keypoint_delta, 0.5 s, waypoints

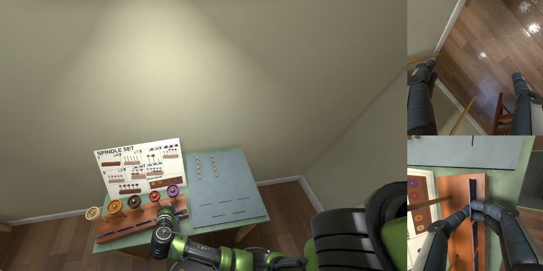R -137 826 226, 10 94 33, 33 28 -90, 0, tips 0 -12 146, 12 1 142, -12 1 142. L -749 890 -111, -33 91 25, 67 42 -61, 126, tips 0 75 145, 12 -74 147, -12 -74 147. Base. Head -9 49. Camera 1716, 0 75 66, 100 0 0

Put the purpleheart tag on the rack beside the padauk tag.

R500506499t500507497i500496498m500495497 L500500500500500500500500500 B500500500
